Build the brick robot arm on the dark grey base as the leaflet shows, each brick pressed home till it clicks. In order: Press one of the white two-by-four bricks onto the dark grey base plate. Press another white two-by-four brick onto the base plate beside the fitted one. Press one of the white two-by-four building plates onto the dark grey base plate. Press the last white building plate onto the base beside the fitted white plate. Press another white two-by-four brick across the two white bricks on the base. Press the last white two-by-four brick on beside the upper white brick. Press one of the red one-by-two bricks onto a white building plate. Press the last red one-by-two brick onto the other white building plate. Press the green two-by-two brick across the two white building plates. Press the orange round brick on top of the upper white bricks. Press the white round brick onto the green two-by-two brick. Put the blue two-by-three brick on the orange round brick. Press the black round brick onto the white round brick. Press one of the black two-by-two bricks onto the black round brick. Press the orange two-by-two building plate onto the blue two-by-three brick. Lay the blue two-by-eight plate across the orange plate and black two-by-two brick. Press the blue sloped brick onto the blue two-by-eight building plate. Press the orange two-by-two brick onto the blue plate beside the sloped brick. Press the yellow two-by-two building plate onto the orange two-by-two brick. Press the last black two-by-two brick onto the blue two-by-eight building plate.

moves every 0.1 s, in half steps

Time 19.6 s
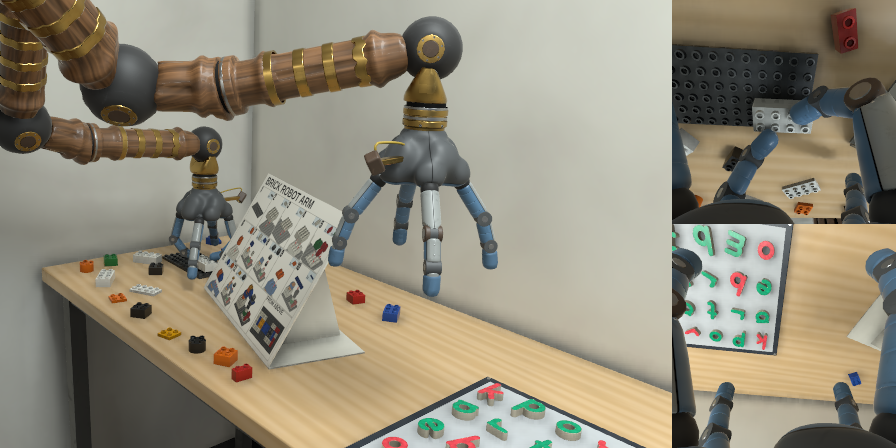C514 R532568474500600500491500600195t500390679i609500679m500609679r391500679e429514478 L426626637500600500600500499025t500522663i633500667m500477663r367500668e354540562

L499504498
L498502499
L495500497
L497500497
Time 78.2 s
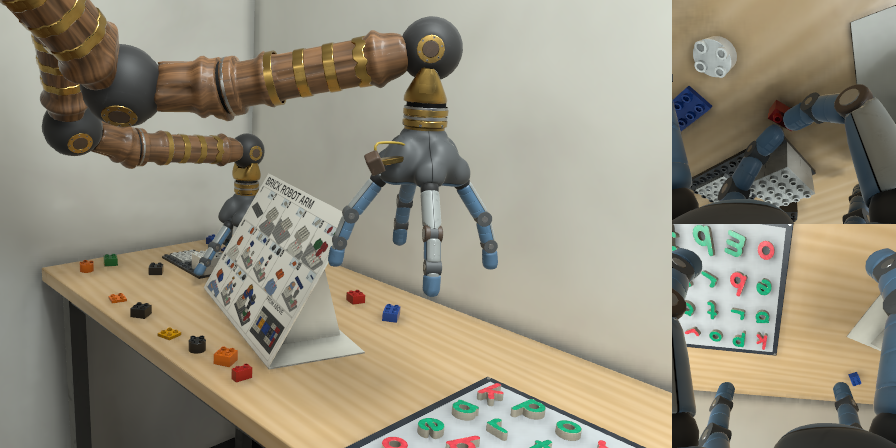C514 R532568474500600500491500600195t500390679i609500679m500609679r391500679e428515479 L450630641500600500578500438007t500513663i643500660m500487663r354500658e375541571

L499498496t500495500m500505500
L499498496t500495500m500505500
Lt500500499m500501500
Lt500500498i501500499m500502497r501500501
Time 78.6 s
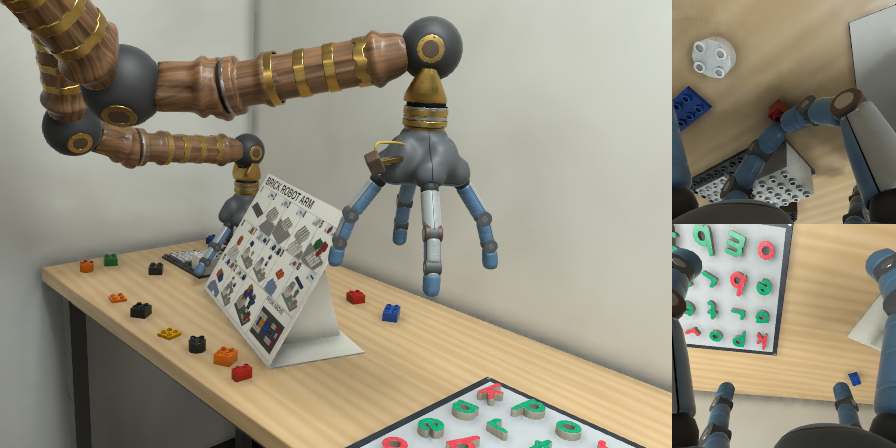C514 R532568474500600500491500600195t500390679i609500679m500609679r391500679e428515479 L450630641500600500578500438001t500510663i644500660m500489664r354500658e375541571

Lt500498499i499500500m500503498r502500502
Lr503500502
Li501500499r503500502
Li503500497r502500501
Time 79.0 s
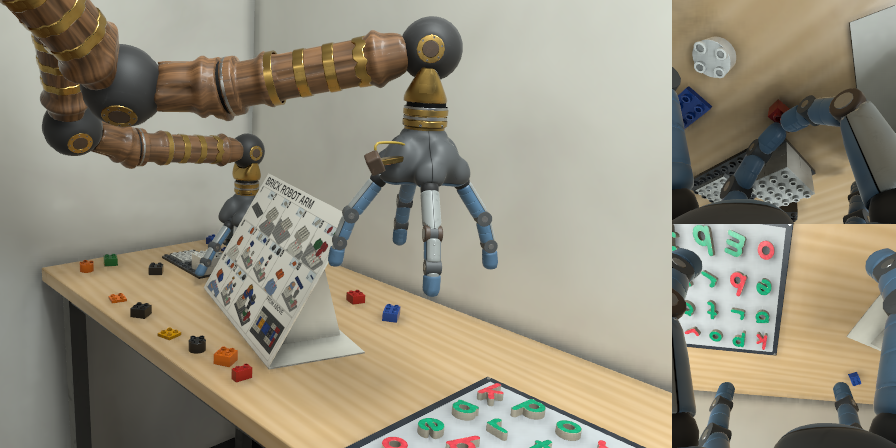C514 R532568474500600500491500600195t500390679i609500679m500609679r391500679e428515479 L450630641500600500578500438001t500509664i639500664m500489664r358500661e375541571

Li504500497r503500502
L498494499t500498498i503500497m500504497r503500503
L496476499i502500498m500505497r504500503
L490452503i501500499r505500504
L471432516500504500500t500497498i502500499r505500504
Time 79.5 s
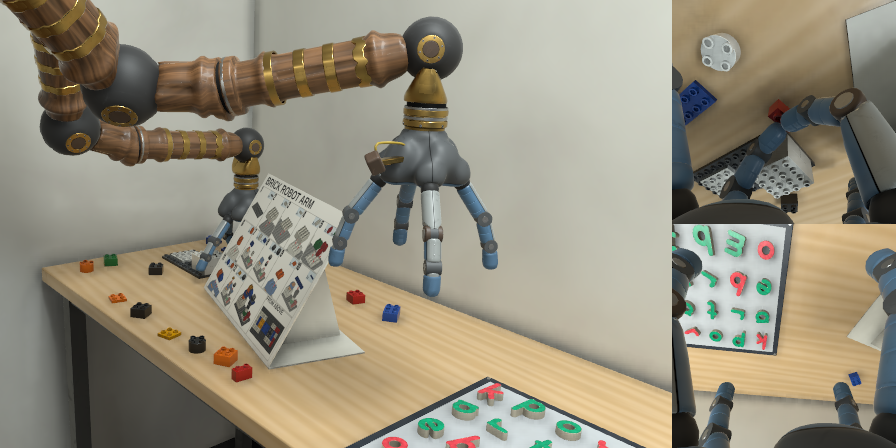C514 R532568474500600500491500600195t500390679i609500679m500609679r391500679e428515479 L450624642500600500578500438001t500510664i637500666m500489664r363500664e373541571

L448424531500508500500r504500503
L425444546500512500500i502500498
L410474556498514501500
L403500562498512501500i498500501
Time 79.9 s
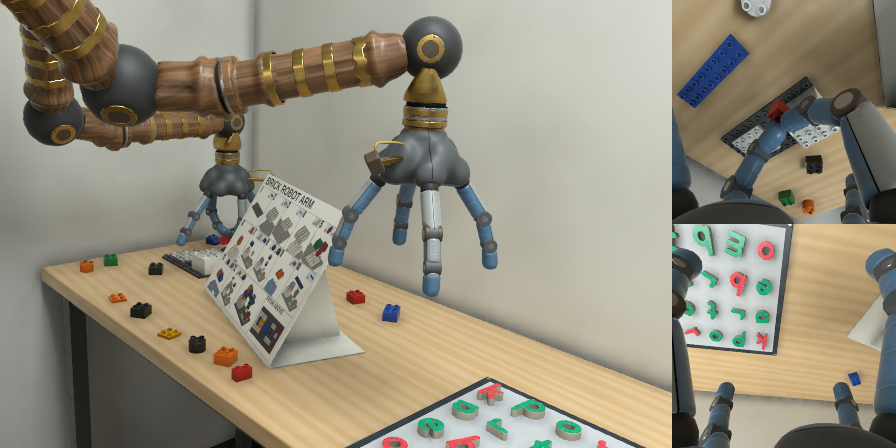C514 R531568474500600500491500600195t500390679i609500679m500609679r391500679e428515479 L435613651500600500573500431001t500509664i638500664m500489664r367500667e364537574

L404518560500512500500i496500503r501500500
L410530556500512500500i495500504
L414536551500512500500
L435534537500510500500
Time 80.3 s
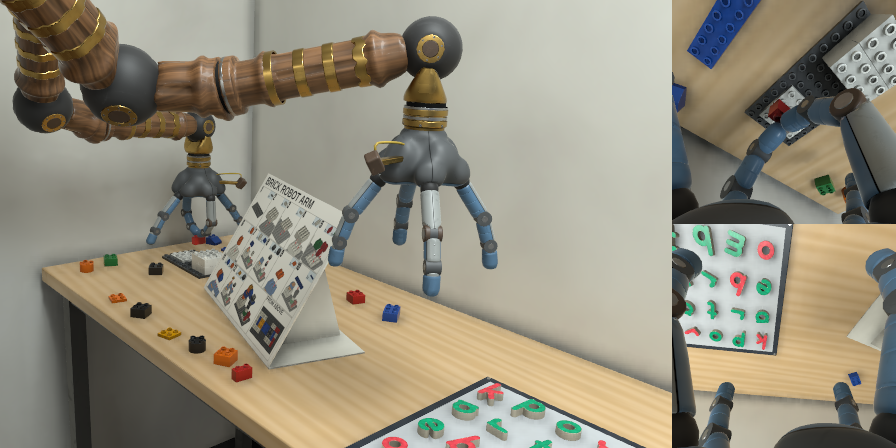C514 R532568474500600500491500600195t500390679i609500679m500609679r391500679e429515479 L415620664500600499566499425001t500509664i634500667m500489664r368500668e357531579

L458526522502506499500i500500499
L480514510
Li500500499
hold
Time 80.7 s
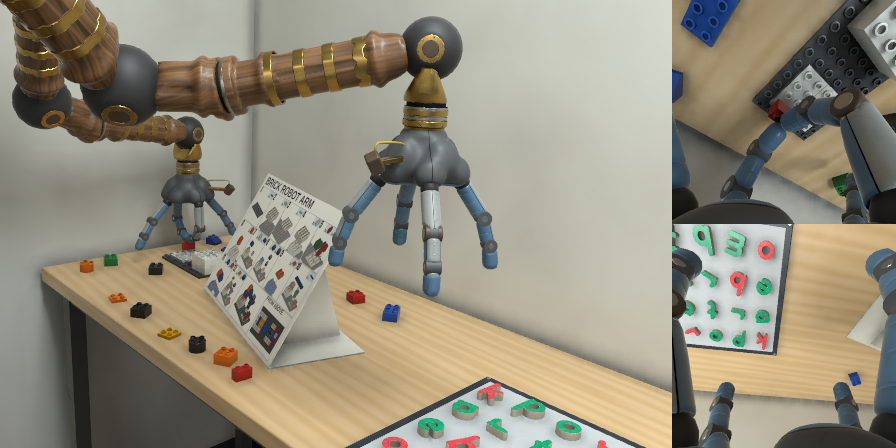C514 R532568474500600500491500600195t500390679i609500679m500609679r391500679e429515478 L409624668500600500564499423001t500509664i633500667m500489664r368500668e357530580

hold
L499504498501498502500
L498508501501496502500
L498506501
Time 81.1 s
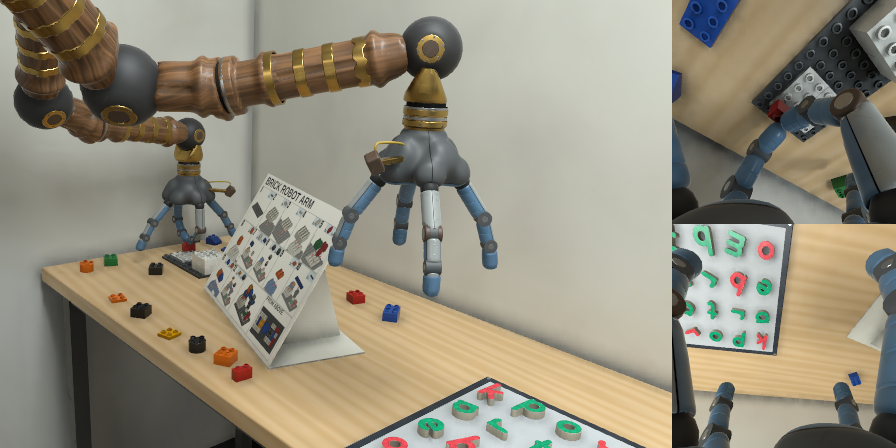C514 R532568474500600500491500600195t500390679i609500679m500609679r391500679e429515478 L410625668499600500565500424001t500509664i633500667m500489664r368500668e358530581

L496502499
L497500497
L499504496
L499510496
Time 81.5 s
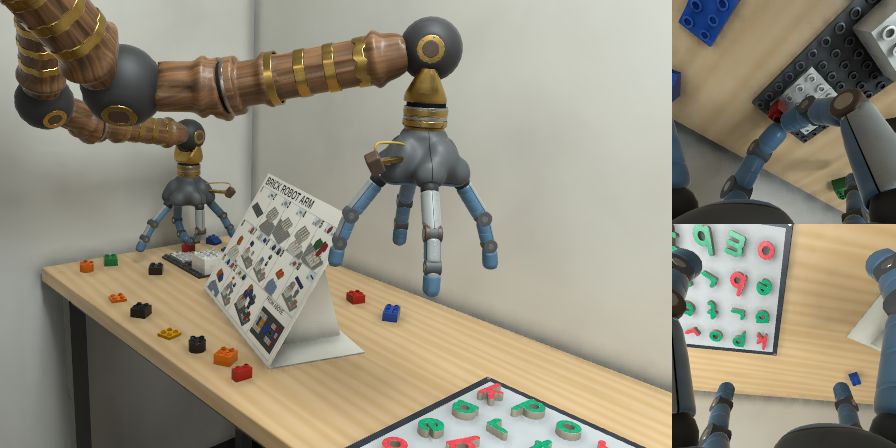C514 R532568474500600500491500600195t500390679i609500679m500609679r391500679e429515478 L410626668499600500565500424001t500509664i633500667m500489664r368500668e358530581

L498516499
L499514498
hold
L498510499
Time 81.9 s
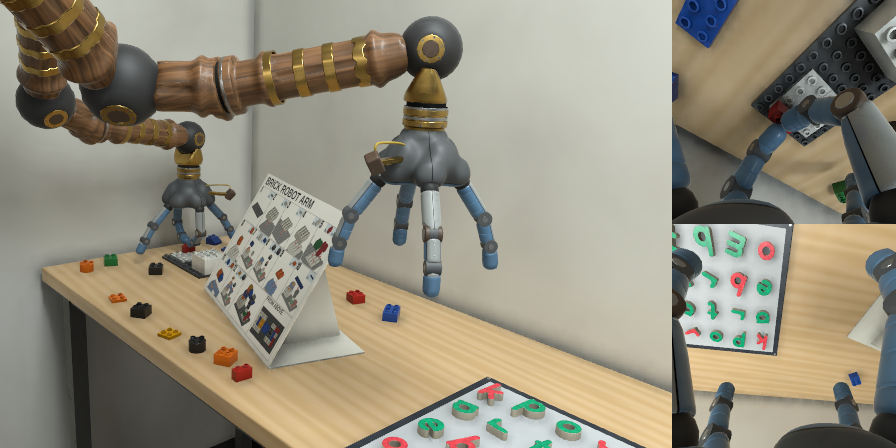C514 R532568474500600500491500600195t500390679i609500679m500609679r391500679e429514478 L410627668500600500565500424001t500510663i633500667m500489663r368500668e359530581

hold
L498508499
L498496499
L498486499
L498484499
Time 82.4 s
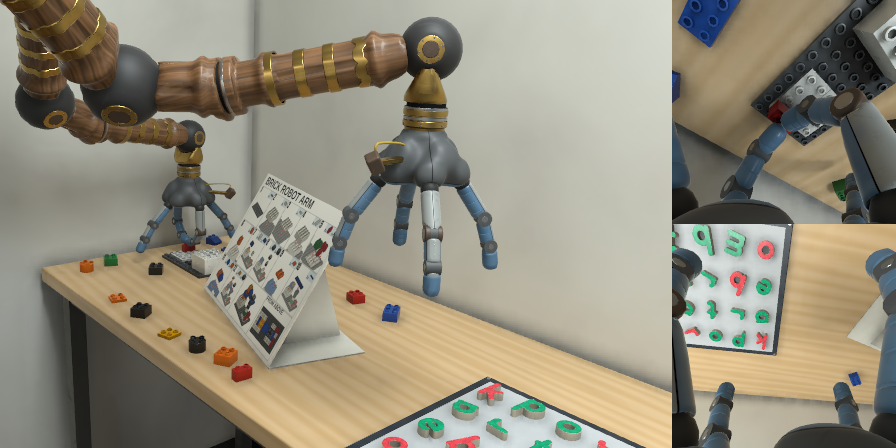C514 R532568474500600500491500600195t500390679i609500679m500609679r391500679e429515479 L410626668499600500565500424001t500510664i633500667m500489664r368500668e358530581

hold
hold
L499498496
L498500499
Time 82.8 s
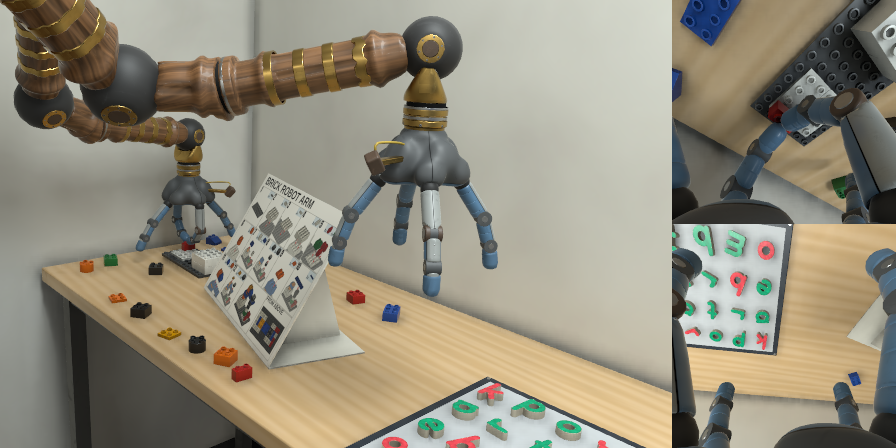C514 R532568474500600500491500600195t500390679i609500679m500609679r391500679e429515479 L409625668499600500565500424001t500510664i633500667m500489664r368500668e357530581

L498500499
L497500497
hold
L499498496
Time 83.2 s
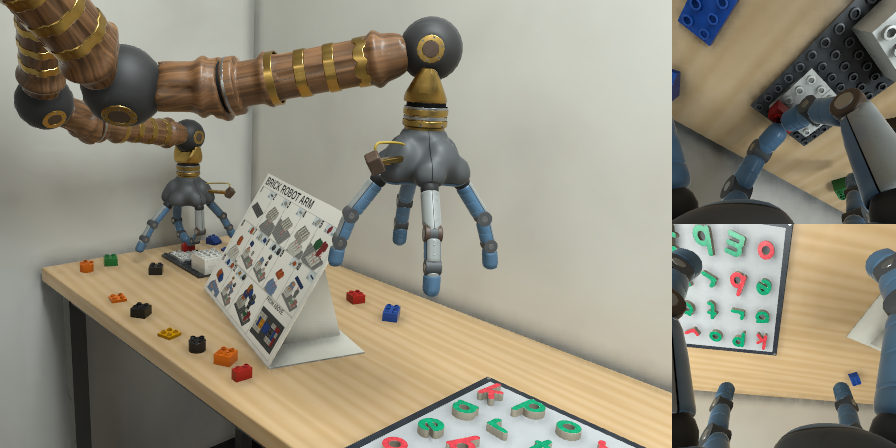C514 R532568474500600500491500600195t500390679i609500679m500609679r391500679e429515478 L409626668499600500565500424001t500510664i633500667m500489664r368500668e358530580

L501500498
L499510498
L498518499
L497514497i500500501m501503498
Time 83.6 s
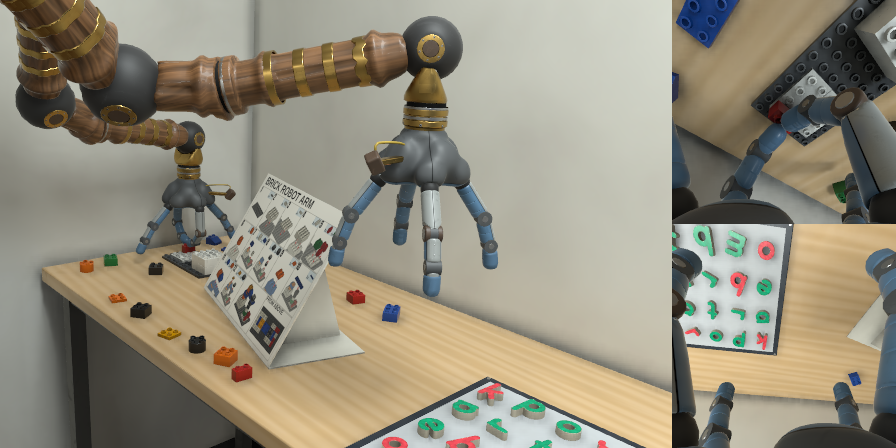C514 R532568474500600500491500600195t500390679i609500679m500609679r391500679e429514478 L410627668500600500565501424002t500510663i633500667m500489663r368500668e358530581

hold
hold
hold
L498502499t500495497m501506497r499500500
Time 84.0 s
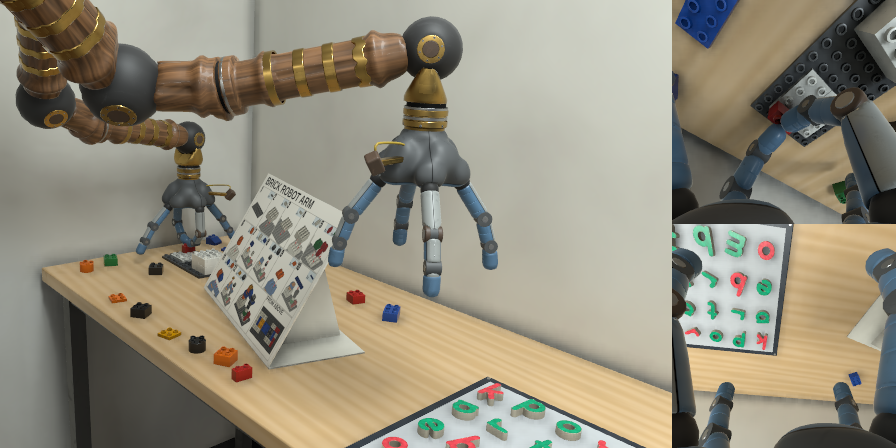C514 R532568474500600500491500600195t500390679i609500679m500609679r391500679e429514478 L410627668500600500565500424002t500510663i633500668m500489663r368500668e358530581

L498494499t500494496m500509494
L497490497t500498499m500503498
L497488497t500501499m500499499r501500500
L497480497t500502499
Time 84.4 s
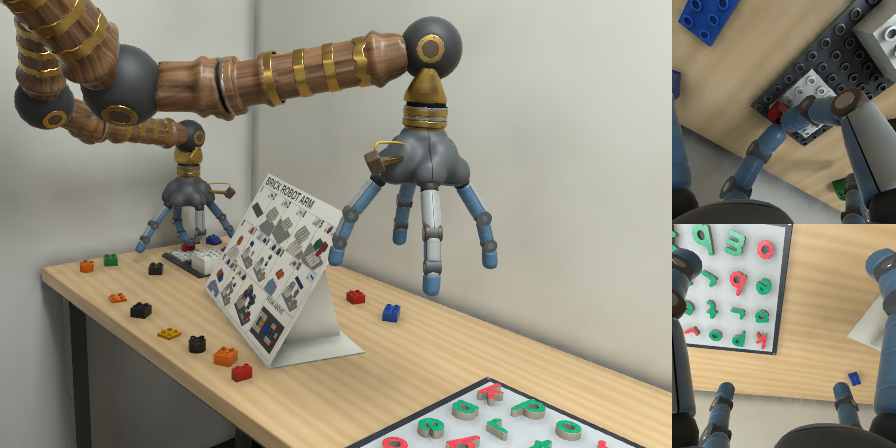C514 R532568474500600500491500600195t500390679i609500679m500609679r391500679e429515479 L409626668499600500565500424002t500510663i633500668m500489663r368500668e358530581

L496474493t500500499m500500499
L487472477500506500500t500503500i504500497m500497500r495500497e486508481
L476472457500514500500t500509501i509500493m500492501r492500494e477518461
L463474435498520501500t500514501i510500492m500486501r491500494e468528438
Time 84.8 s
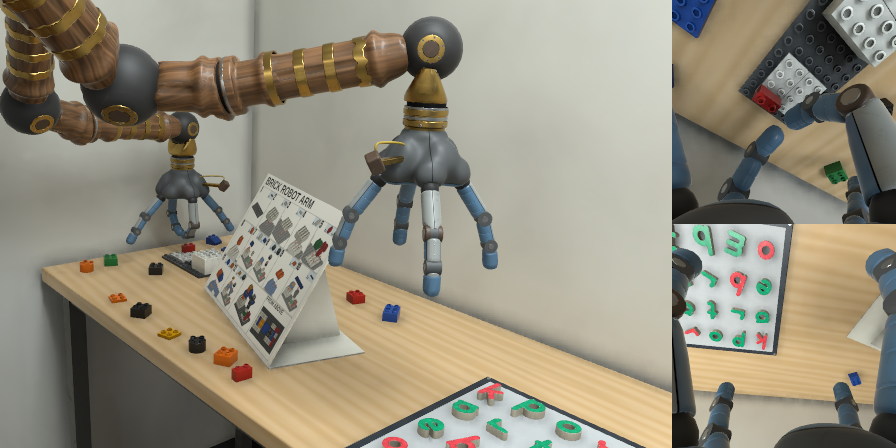C514 R532568474500600500491500600195t500390679i609500679m500609679r391500679e429514478 L406620662499600501559501420014t500517663i638500664m500484663r362500664e353533575

L455478419498522501500i508500493r492500494
L456486410496522501500t500506500i505500496r494500496
L460488409497522503500i503500497r497500497e455510434
L464490408497522503500e429484453
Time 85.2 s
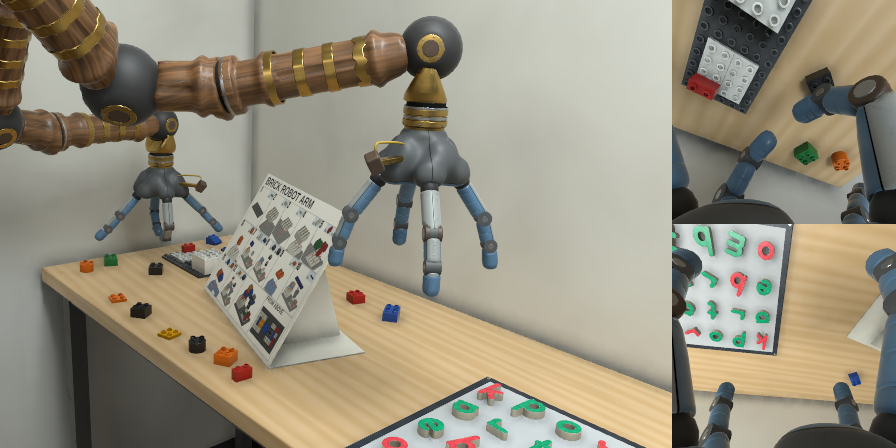C514 R532568474500600500491500600195t500390679i609500679m500609679r391500679e429514478 L397616643499600501545502411032t500525663i645500658m500474663r356500660e343538556

L466492399497524503500i501500499r498500498e421474455
L464494394495524504500r497500497e435482443
L471494388494526502500r497500497e443484437
L478494384494528502500r495500496e442478439
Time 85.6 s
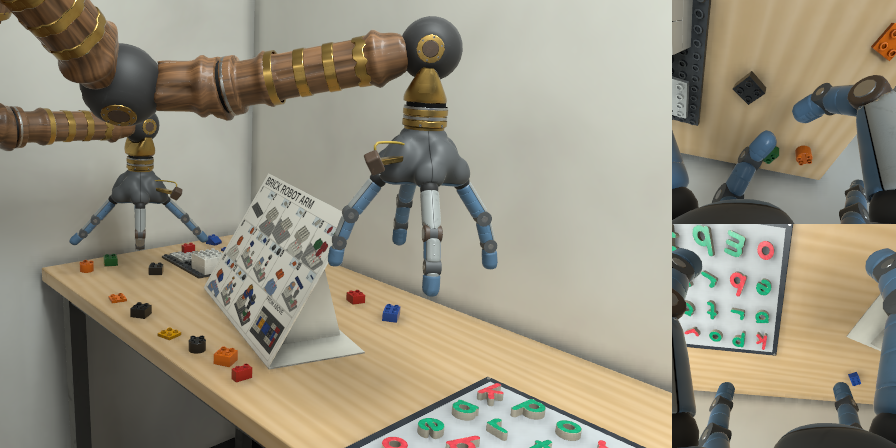C514 R531568474500600500491500600195t500390679i609500679m500609679r391500679e429514479 L390615620497600501526502404032t500525663i646500657m500474663r359500662e327534542

L483496380497528503500r497500497e443472445
L490498380497528503500e447468450
L498498380494530502500r495500496e453466459
L506498380494530502500r497500497e464472458
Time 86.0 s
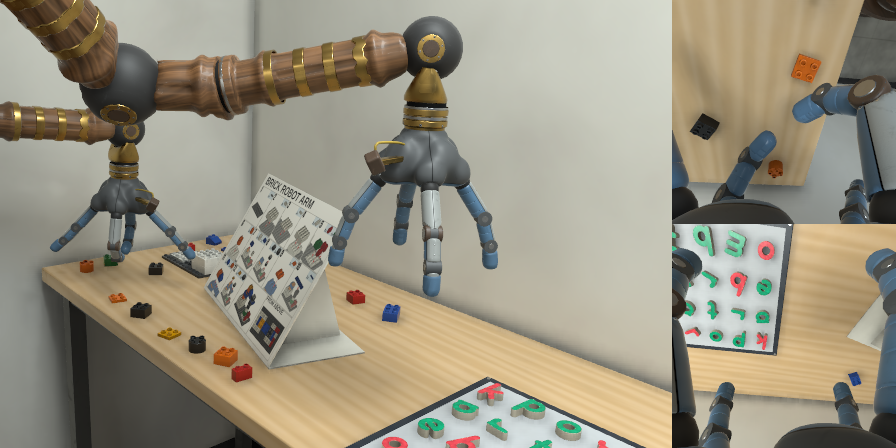C514 R532568474500600500491500600195t500390679i609500679m500609679r391500679e429514478 L389614594495600501504502400032t500525663i646500657m500474663r358500661e314526530

L513500382497530503500e472480460
L521500382499530502500r495500496e476482473
L530500384496530501500r495500496e480484489
L537500388496532501500e490490503
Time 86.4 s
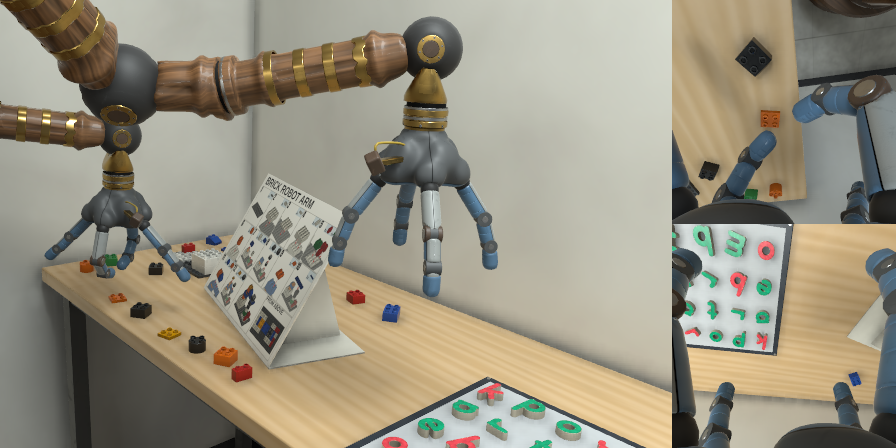C514 R532568474500600500491500600195t500390679i609500679m500609679r391500679e429514479 L395614569493600502481501402032t500525663i646500657m500474663r356500659e308522523

L547502392499532502500e504500513
L554504394499530502500e516512519
L559502399498530501500e527524524
L566502403498530501500e540536526
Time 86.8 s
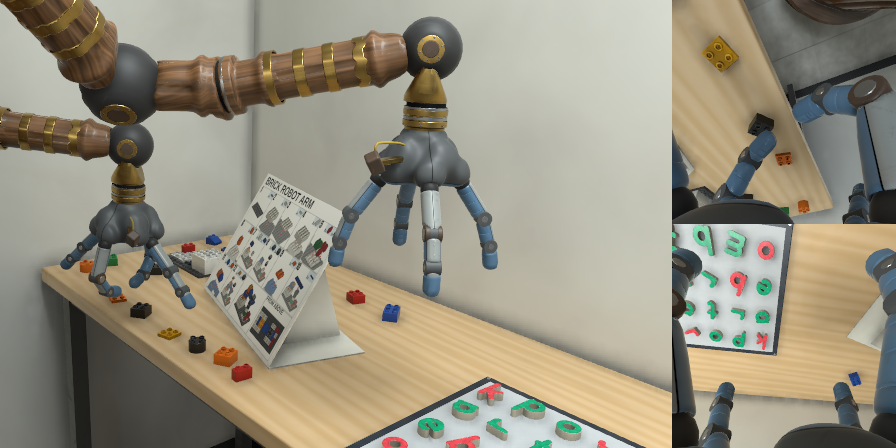C514 R532568474500600500491500600195t500390679i609500679m500609679r391500679e429514478 L408615546493600504458501409032t500525663i646500657m500474663r354500658e311524526

L572502407499528502500e556548528
L578502414501528502500e569554524
L583504419501528502500e580558519
L586504422499528502500e591560512
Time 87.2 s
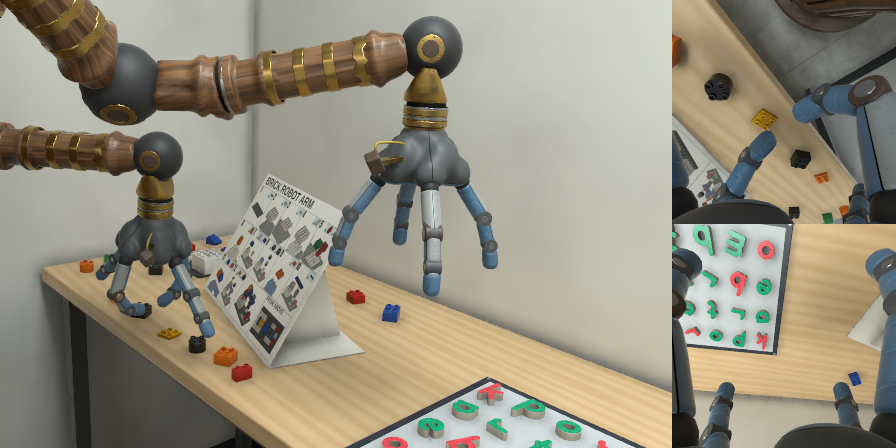C514 R532568474500600500491500600195t500390679i609500679m500609679r391500679e429514479 L426616527492599507439501421032t500525663i646500657m500474663r354500658e325535532

L590504427499526502500e599560504
L596504434500526500500e603558496
L599504437500526500500e607554489
L599504444502526501500e609546482
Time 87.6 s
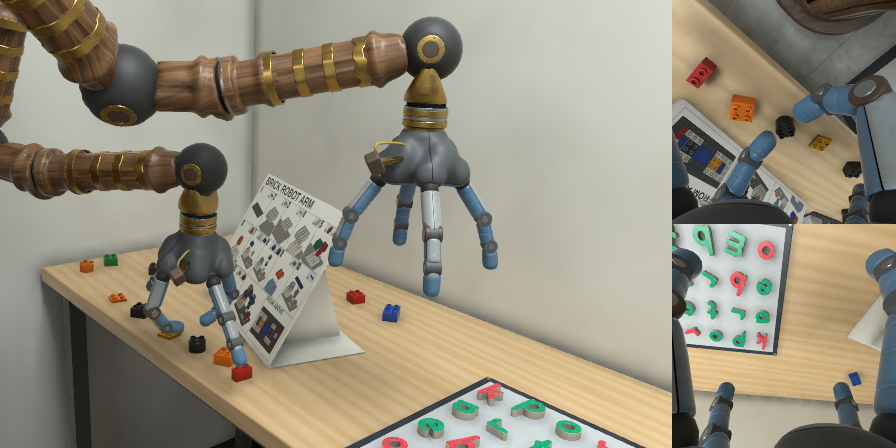C514 R532568474500600500491500600195t500390679i609500679m500609679r391500679e429514479 L447617513492599509424500435032t500525663i646500657m500474663r354500658e348548531

L598506450502526501500
L594506457500524500500
L572506470500520500500
L549506480502516499500
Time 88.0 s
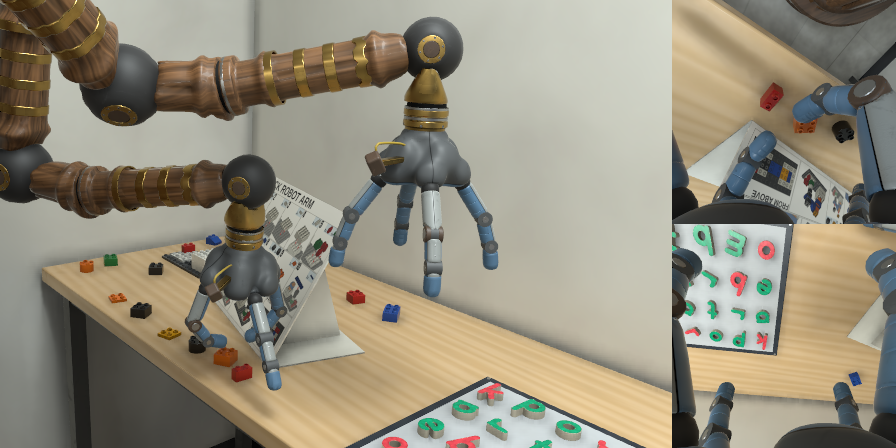C514 R532568474500600500491500600195t500390679i609500679m500609679r391500679e428514479 L466619505492599512414499449032t500525663i646500657m500474663r354500658e370555525

L522502490
L503498497499502498500
L498498499
hold
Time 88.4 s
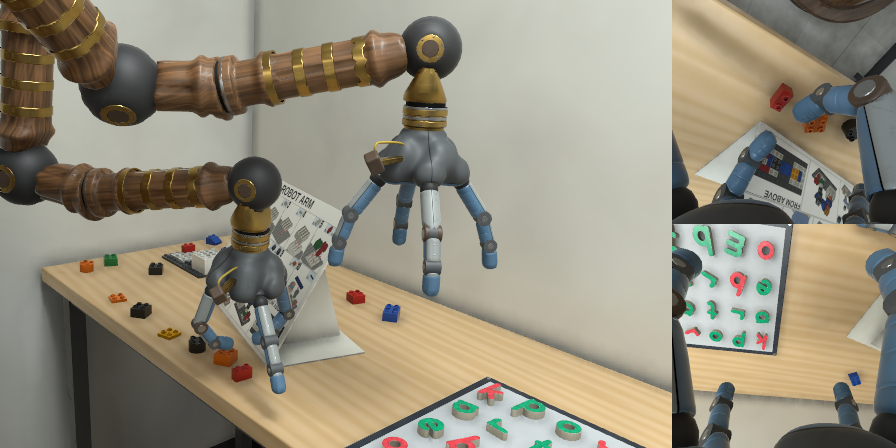C514 R531568474500600500491500600195t500390679i609500679m500609679r391500679e428514479 L468619505493599512413500451032t500525663i646500657m500474663r354500658e372555524

L498496499t500499499m500502499
L492482508498496499500t500499500m500501500
L479468522495492497500
L462460544495486495500
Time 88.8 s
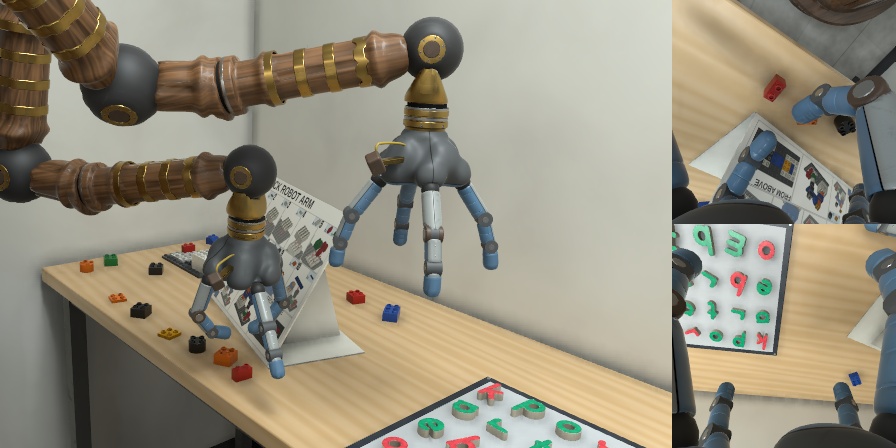C514 R532568474500600500491500600195t500390679i609500679m500609679r391500679e428514479 L465615508495599509415500447030t500525663i646500657m500475663r354500658e369555525

L446456561495482497500
L437462571500480500500
L437472573503480503500e446482515
L441488572508480508500e460486513
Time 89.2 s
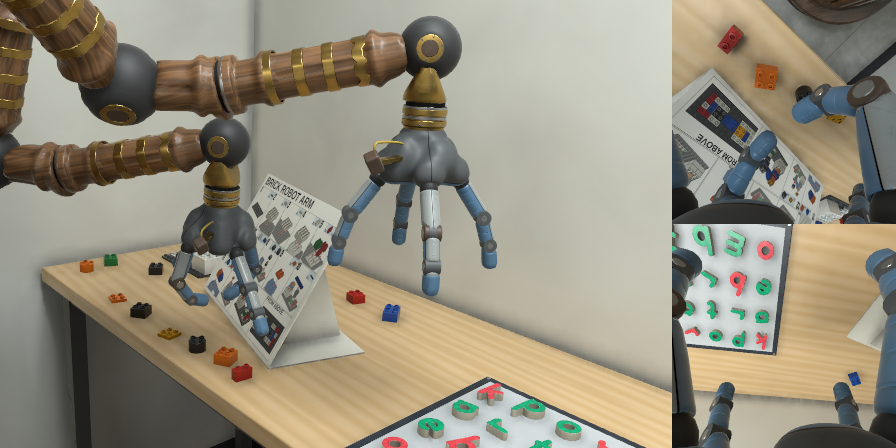C514 R531568474500600500491500600195t500390679i609500679m500609679r391500679e428514479 L452607525493599508424500435030t500524663i646500657m500475663r354500658e355551529

L447504564514482513500
L466520541516488514500
L484526519514492513500
L493516504508496508500
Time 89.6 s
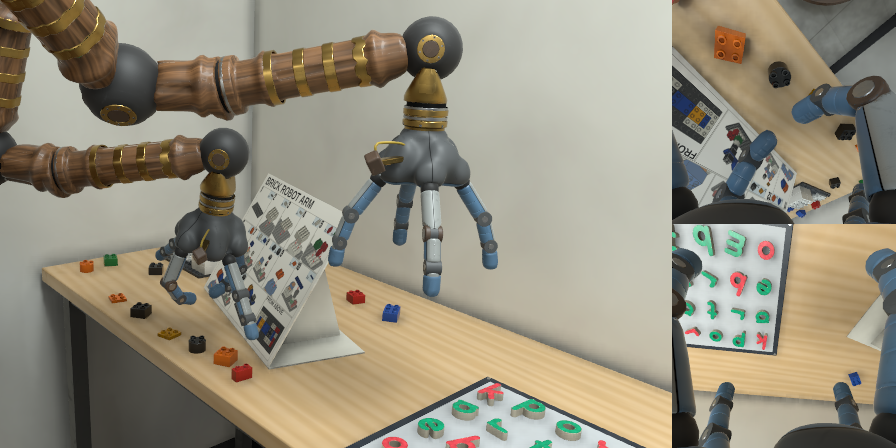C514 R532568474500600500491500600195t500390679i609500679m500609679r391500679e429514479 L445612533483597516430500429030t500524663i646500657m500475663r354500658e353550529

hold
hold
L498522499
L498546499
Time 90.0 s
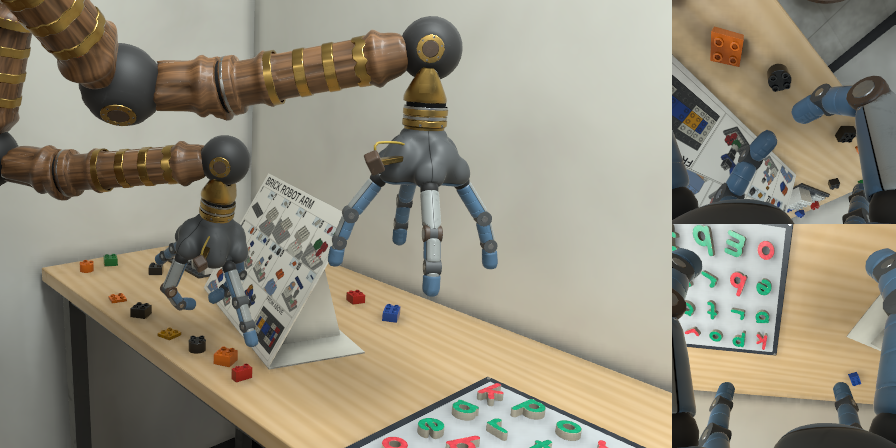C514 R531568474500600500491500600195t500390679i609500679m500609679r391500679e428514479 L445615533483597517430500429030t500524663i646500657m500475663r354500658e354550529

L498546499
L497534497
L484518488
L471504477
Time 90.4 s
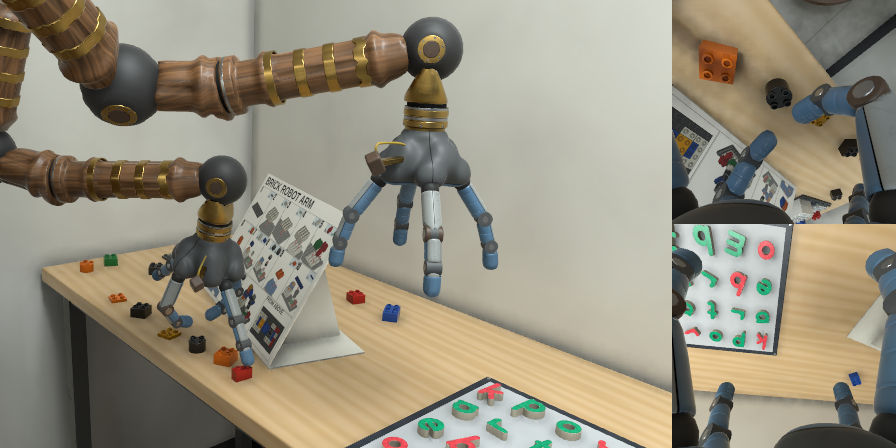C514 R532568474500600500491500600195t500390679i609500679m500609679r391500679e428514479 L443622532482597517430500429030t500524663i646500657m500475663r354500658e352550529

L466498474
L469498478
L482498486
hold
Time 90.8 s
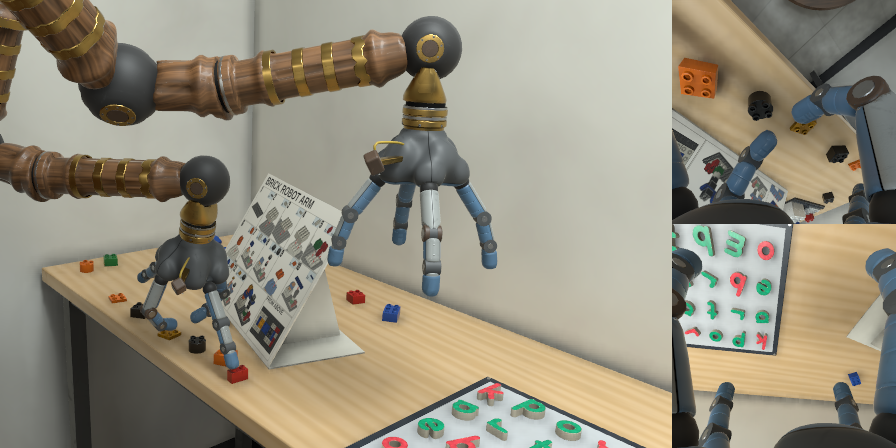C514 R531568474500600500491500600195t500390679i609500679m500609679r391500679e428514479 L438622528483597517430500429030t500524663i646500657m500475663r354500658e347548530

hold
hold
L498488499
L497476497499500498500
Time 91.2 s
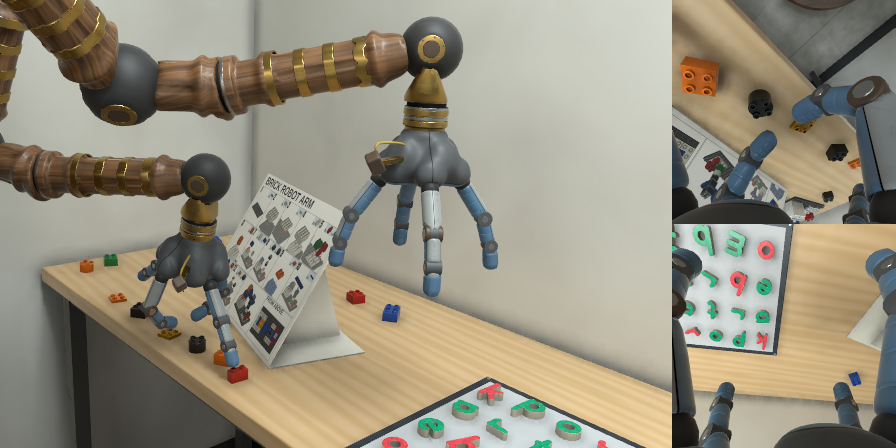C514 R532568474500600500491500600195t500390679i609500679m500609679r391500679e429514479 L438620528483597517430500429030t500524663i646500657m500475663r354500658e347548530

L496470499491500490500
L496470501483500482500e455478510
L496474501480500479500
L498480499480500479500t500501500m500499500
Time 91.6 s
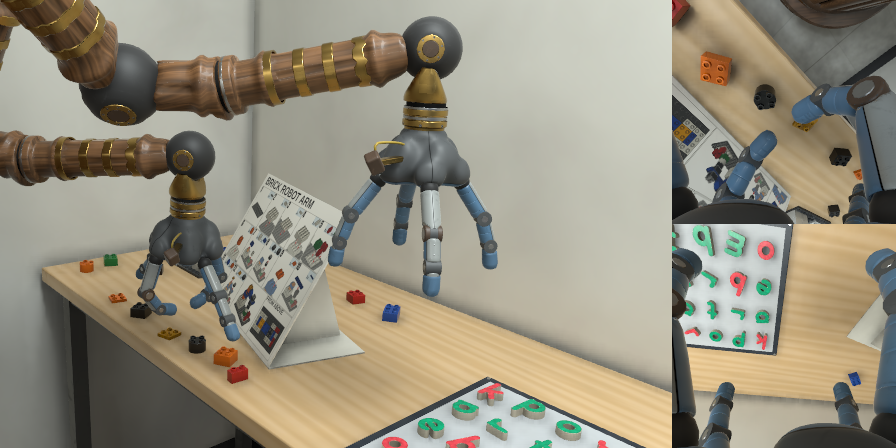C514 R531568474500600500491500600195t500390679i609500679m500609679r391500679e428514479 L438614528496600504430500429030t500524663i646500657m500475663r354500658e338543532

L512482482486500485500
L529482463t500501500
L551494436500502500500
L564508418
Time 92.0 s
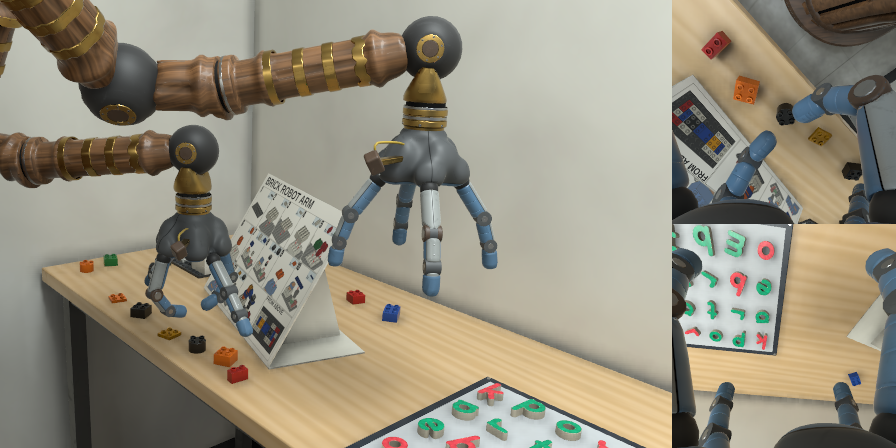C514 R532568474500600500491500600195t500390679i609500679m500609679r391500679e429514478 L447612517500600500429500429032t500526663i646500657m500474663r354500658e341545530

L569518412
L564524418
L549526437499502498500
L530524458
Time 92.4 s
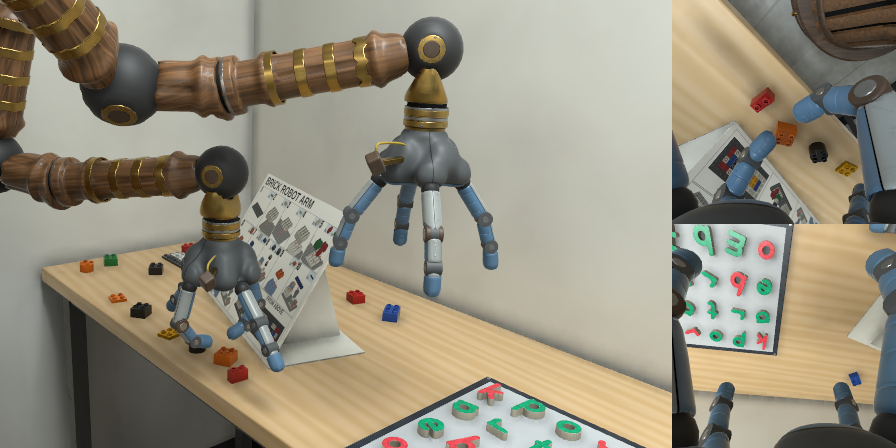C514 R532568474500600500491500600195t500390679i609500679m500609679r391500679e428514479 L459618502499600500429500430032t500526663i646500657m500474663r354500658e357552525

L511512480
L500502494
hold
hold
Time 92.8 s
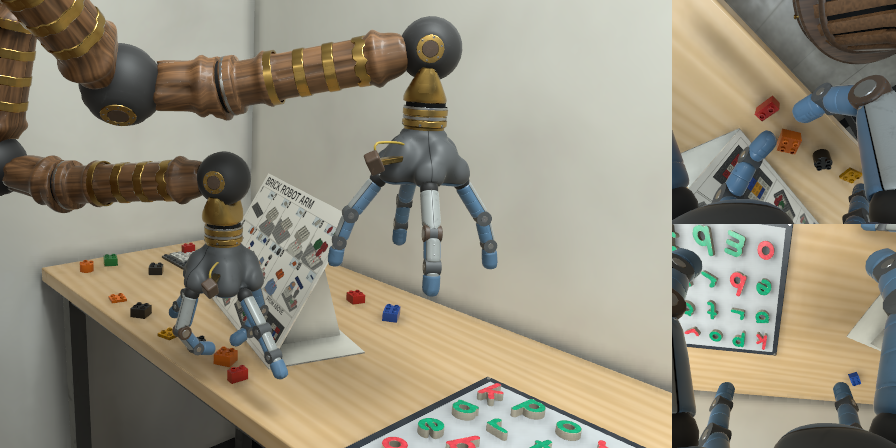C514 R531568474500600500491500600195t500390679i609500679m500609679r391500679e428514479 L460619501500600500429500430032t500526663i646500657m500474663r354500658e359552525

L510494506505512505500
L522492513511524509500
L527498513513528511500
L522504513513524511500
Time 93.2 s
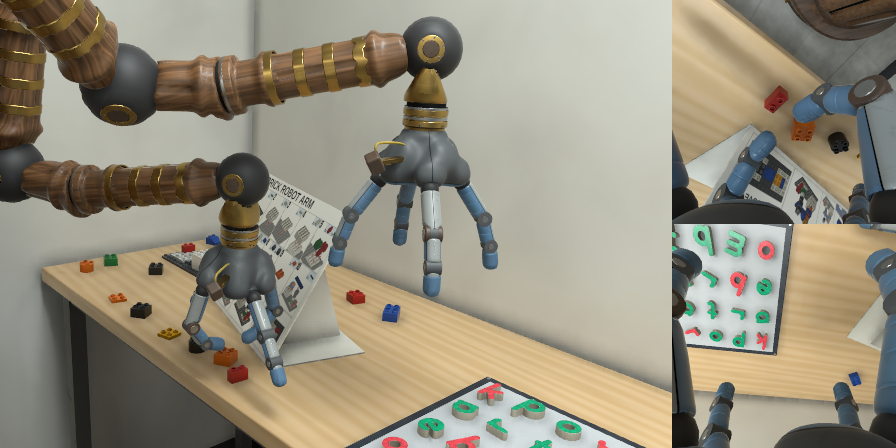C514 R532568474500600500491500600195t500390679i609500679m500609679r391500679e428514479 L465619504494599508418500443032t500526663i646500657m500474663r354500658e367554524

L512502507508514506500
hold
L498498499
L498498499502500499500
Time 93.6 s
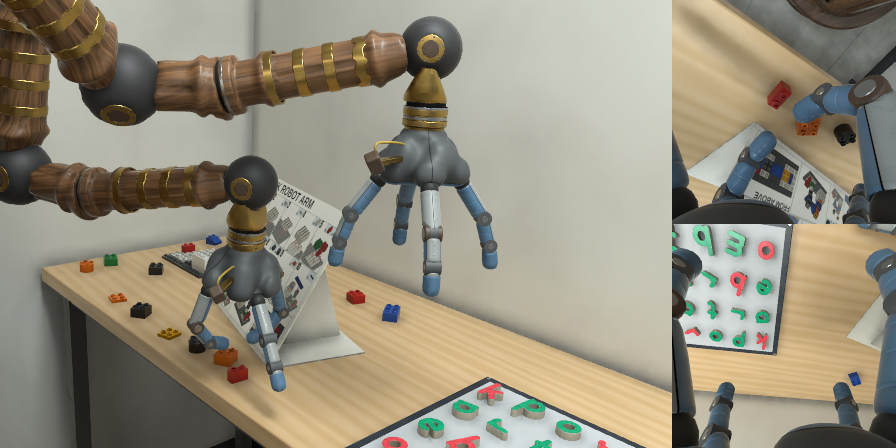C514 R531568474500600500491500600195t500390679i609500679m500609679r391500679e428514479 L466619505493599511416500446032t500526663i646500657m500474663r354500658e370555523

hold
hold
L499524498
L499546498
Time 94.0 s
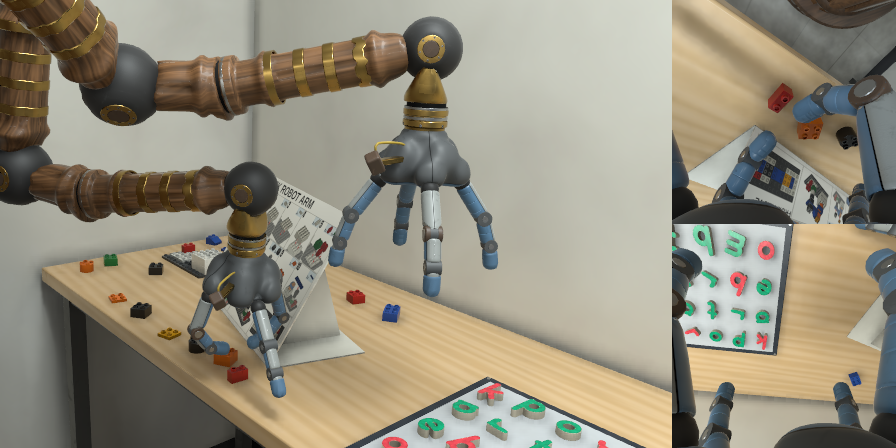C514 R532568474500600500491500600195t500390679i609500679m500609679r391500679e428514479 L466623505492599511416500446032t500526663i646500657m500474663r354500658e370555523

L498548499
L498538499499502498500
L498520499
hold
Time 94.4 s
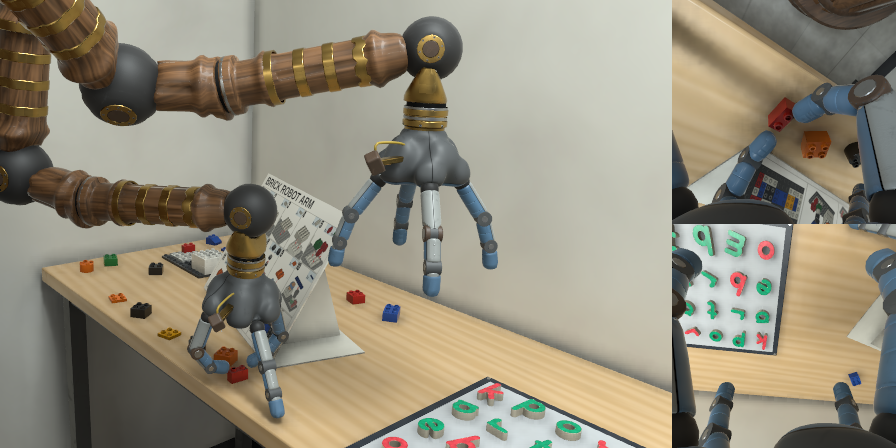C514 R532568474500600500491500600195t500390679i609500679m500609679r391500679e428514479 L466630505493599511415500447032t500526663i646500657m500474663r354500658e370555523

hold
Lt500497500m500503500
L499500498t500491500m500509500
Lt500496499m500503499
Li497500503m500503498r501500501
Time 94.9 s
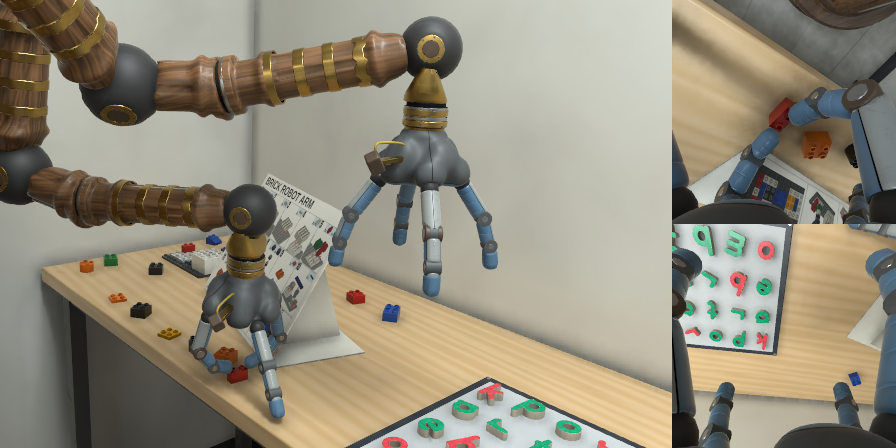C514 R532568474500600500491500600195t500390679i609500679m500609679r391500679e428514479 L466630505493599511415500447022t500520663i646500657m500478664r354500658e370555523

Lt500500499i495500504m500502498r502500502
Lt500498500m500503500r503500502
Lt500499501i502500498m500501501r499500499
Lt500496501m500504501
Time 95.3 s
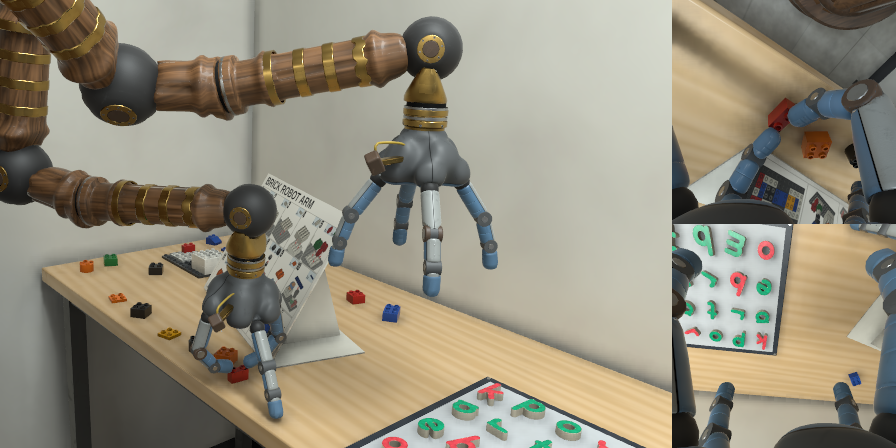C514 R532568474500600500491500600195t500390679i609500679m500609679r391500679e428514479 L466630505493599511415500447019t500519663i642500661m500481663r357500660e370555523

Lt500501500m500505500
Lt500499499m500501499
Li498500502m500501498r503500502
Li496500504r503500503
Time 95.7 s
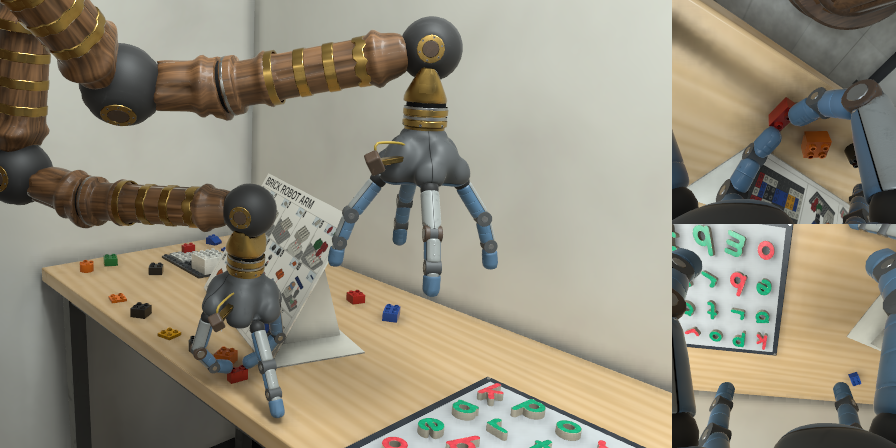C514 R532568474500600500491500600195t500390679i609500679m500609679r391500679e428514479 L466630505493599511415500447019t500520663i645500658m500481663r355500658e370555523

Li495500504r505500504
Li497500502
Lr501500501
L497496497i499500501r497500497
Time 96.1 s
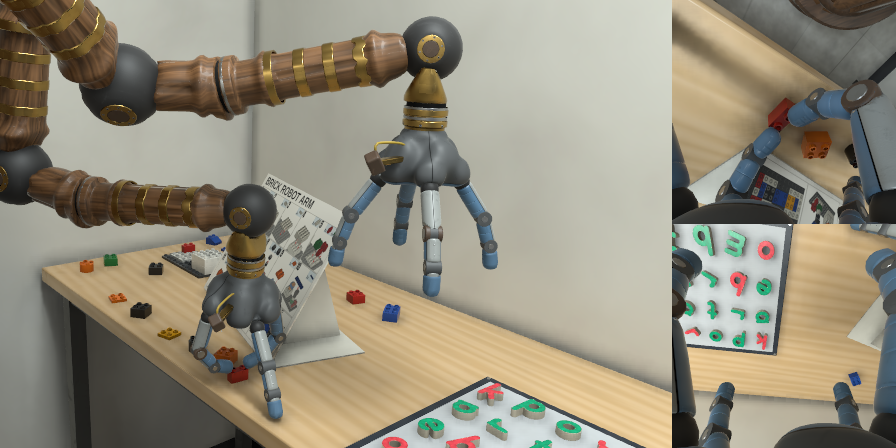C514 R532568474500600500491500600195t500390679i609500679m500609679r391500679e428514479 L466630505493599511415500447019t500519663i641500662m500481663r363500665e370555523

L493488498500510500500i498500502m500502499
L487480497500522500500t500498499i497500503r498500499e492498517
L478474496500536500500i497500502r503500502
L469474494500546500500i499500501r504500503
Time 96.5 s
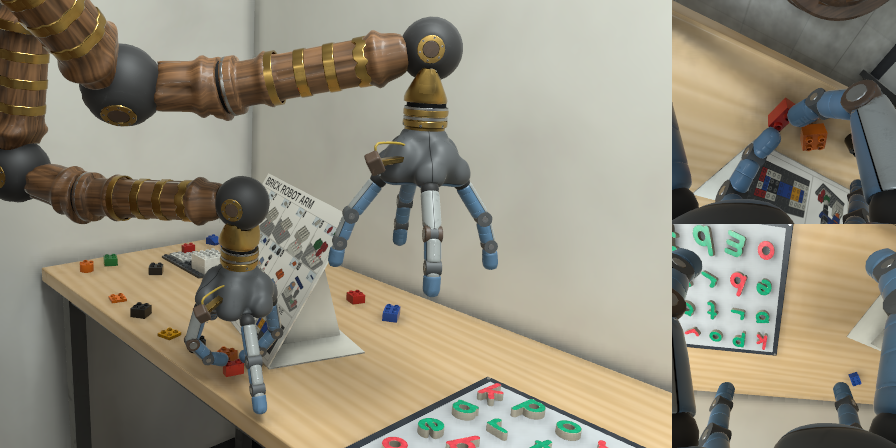C514 R532568474500600500491500600195t500390679i609500679m500609679r391500679e428514479 L464626504495599512408500462019t500519663i638500664m500481663r360500662e367554526

L467488495500548500500
L472502495500544500500i499500500
L481516497500530500500i501500499
L489526497500516500500i501500499m500503498
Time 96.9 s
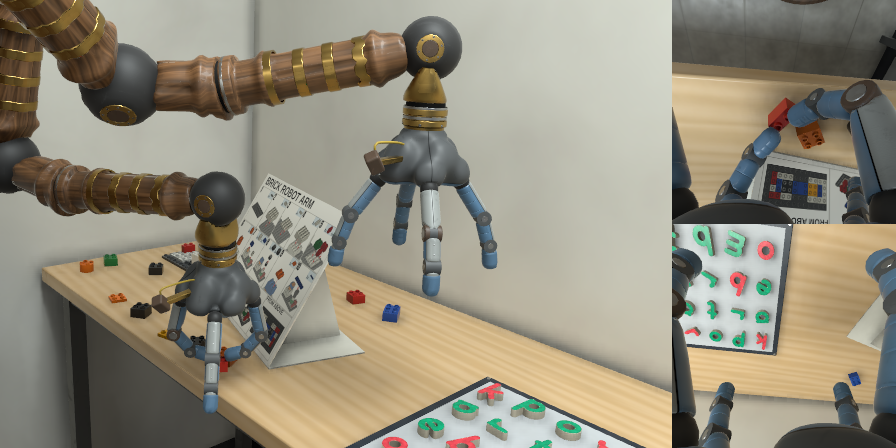C514 R531568474500600500491500600195t500390679i609500679m500609679r391500679e428514479 L458626504499599513400500492019t500519663i637500665m500481663r363500664e361552532

L495524497i499500500
L498514499500502500500
L499506498
hold
